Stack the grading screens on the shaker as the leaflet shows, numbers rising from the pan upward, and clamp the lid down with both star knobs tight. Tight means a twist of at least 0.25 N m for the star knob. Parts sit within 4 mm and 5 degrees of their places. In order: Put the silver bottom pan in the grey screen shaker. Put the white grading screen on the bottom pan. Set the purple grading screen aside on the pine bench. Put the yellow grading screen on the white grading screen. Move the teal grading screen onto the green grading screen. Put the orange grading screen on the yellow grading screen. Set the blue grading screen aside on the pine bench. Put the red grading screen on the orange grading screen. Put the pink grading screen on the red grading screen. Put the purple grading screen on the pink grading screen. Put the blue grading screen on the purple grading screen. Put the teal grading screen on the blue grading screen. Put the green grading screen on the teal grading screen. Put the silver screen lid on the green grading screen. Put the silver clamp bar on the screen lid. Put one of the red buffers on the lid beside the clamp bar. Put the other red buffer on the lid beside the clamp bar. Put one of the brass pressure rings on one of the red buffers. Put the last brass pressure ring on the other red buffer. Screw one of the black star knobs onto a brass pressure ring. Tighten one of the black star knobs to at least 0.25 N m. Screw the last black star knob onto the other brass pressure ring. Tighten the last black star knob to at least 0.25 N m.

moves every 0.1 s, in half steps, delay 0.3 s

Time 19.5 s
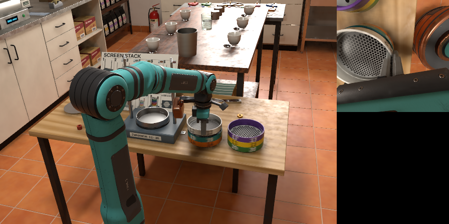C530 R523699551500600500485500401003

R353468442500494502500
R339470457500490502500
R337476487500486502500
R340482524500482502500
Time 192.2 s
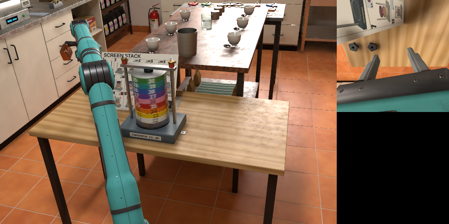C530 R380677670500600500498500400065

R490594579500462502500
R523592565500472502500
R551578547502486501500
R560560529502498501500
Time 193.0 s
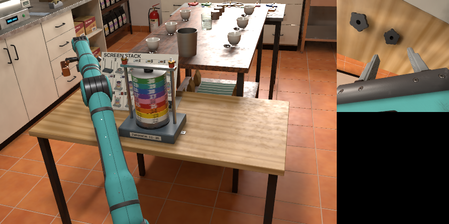C530 R375704693500600500534500406065

hold
hold
hold
hold
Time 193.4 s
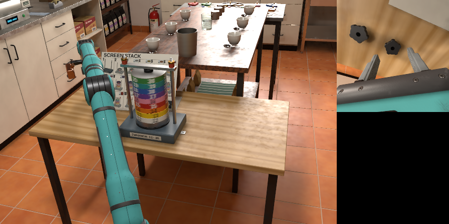C530 R379707694500600500532500405065

hold
hold
R501494498
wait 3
R499504497
R499516497500498500500
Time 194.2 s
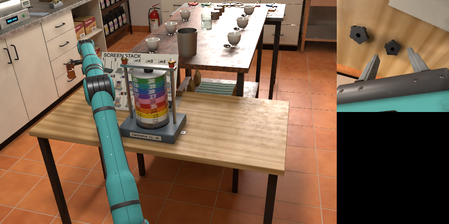C530 R379707694500600500532500405065

R498528499500496500500
R500538500
R500540500
R501540498
R501532498
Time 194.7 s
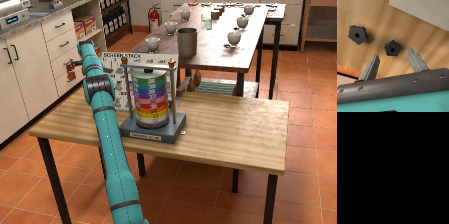C530 R379710694500600500533500406065

R501524498
hold
R499504496
hold
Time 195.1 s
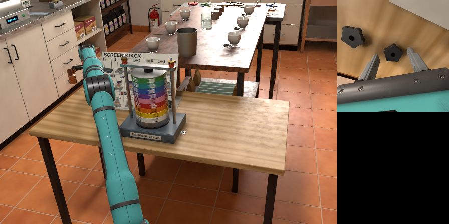C530 R379717694500600500534500406065

hold
R501496498
hold
hold
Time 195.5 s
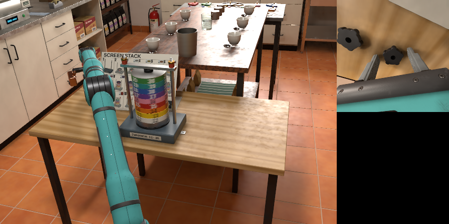C530 R379718694500600500534500406065

R501496498500500500460
R499496497500500500460
R499496497500500500460
R499498497502500501490
R501496498502500501490
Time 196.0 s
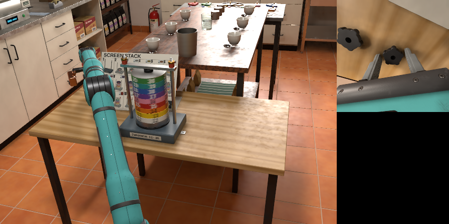C530 R379718694500600500534500406042

R501486498500500500490
R501470498500498500500
R498444495500490500500
R494420494500478500500
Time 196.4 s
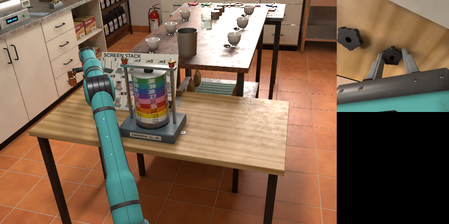C530 R379718694500600500534500406041

R490400488500456500500
R486388481500438500500
R487382472500424500500
R493376458500420500500
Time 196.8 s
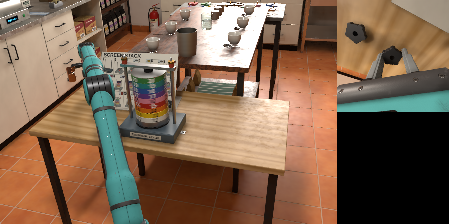C530 R378708694500600500544500410041

R505374441500426500500
R520372422500436500500
R537374404500450500500
R553378390500464500500
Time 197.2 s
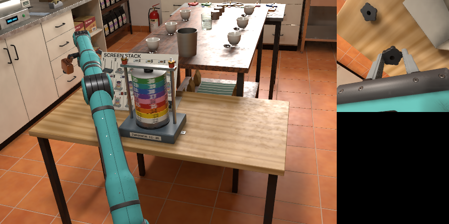C530 R377689688500600500577500436041

R568386383499476498500
R576390379499482498500
R583396378499486498500
R584398376500490500500
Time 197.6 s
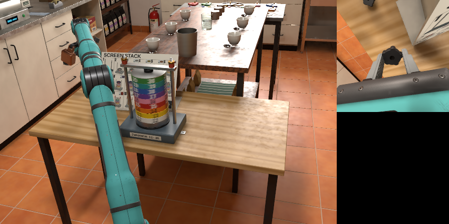C530 R384670673500600500590501456041

R586398376500490500500
R587398375500492500500
R588398376499490498500
R588400377499490498500
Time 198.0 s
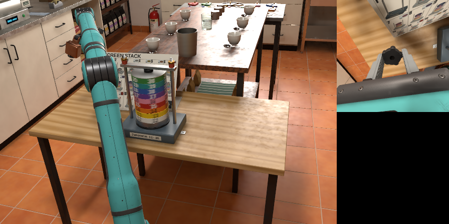C530 R397654653500600501593501463041

R589402376499490498500
R592404375500492500500
R593406374500492500500
R596412375500492500500
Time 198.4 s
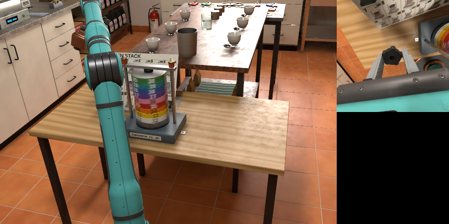C530 R412639634500600501595500468041

R596428378497492499500
R593444385498494499500
R584468401499494498500
R573486420
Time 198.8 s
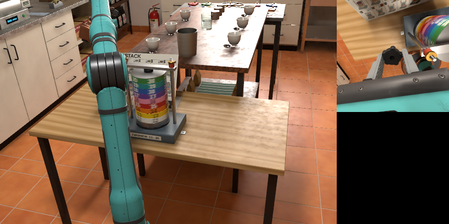C530 R427625614499600501596501473041

R555500444499496498500
R538506463
hold
R510502489
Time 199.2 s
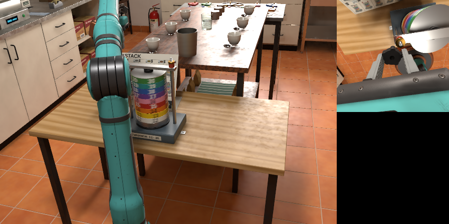C530 R439621601500600501597500475041

hold
hold
hold
hold
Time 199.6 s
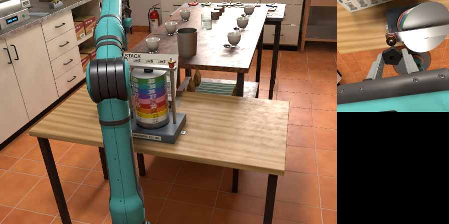C530 R442622599500600500597500476041

R504502509
R507506519
R508514525
R508518523
R505520513
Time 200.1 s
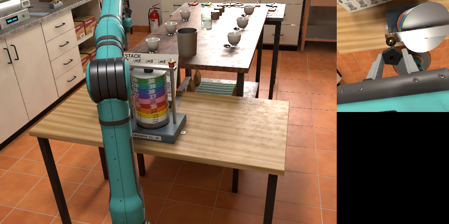C530 R442623600500600500597500476041

R503522503
R500522498
R499520496
R500512498
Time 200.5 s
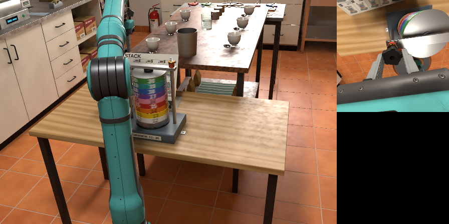C530 R443626603500600500597500476041

hold
hold
hold
R499498496500528500500
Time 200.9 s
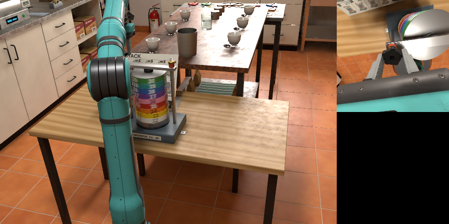C530 R443629603500600500597500476041

R499498496500560500500
R499498496500598500500
R498498494500624500500
R497498495501640502500
R497498497501646502500
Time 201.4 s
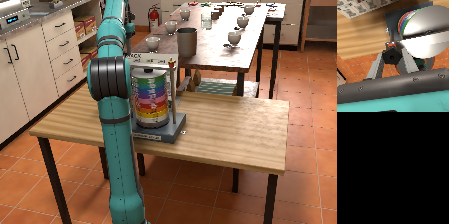C530 R443629603500600500591500459041

R497498497502648501500
R496498498502648501500
R496498499502648501500
R496498500502648500500
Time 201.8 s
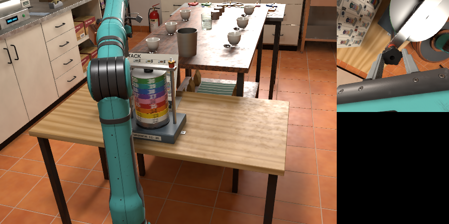C530 R443629603500600500537500407041

R496498501502648500500
R498498501502648499500
R498498501500648500500
R499498501501648501500
